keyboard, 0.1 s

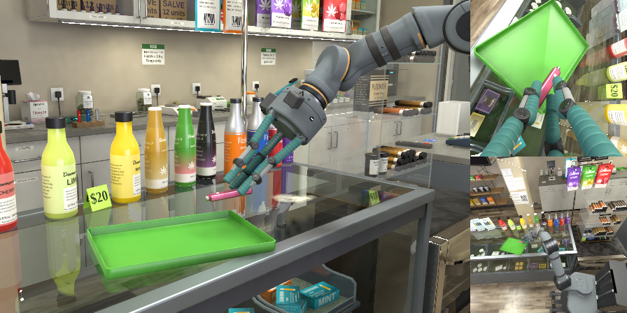R 6 217 849, -65 69 -33, -62 -73 -30, 21. Base. Camera 442, 0 19 98, 100 -1 0

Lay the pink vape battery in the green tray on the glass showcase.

> a16 f5 s15 q1 j1 x12
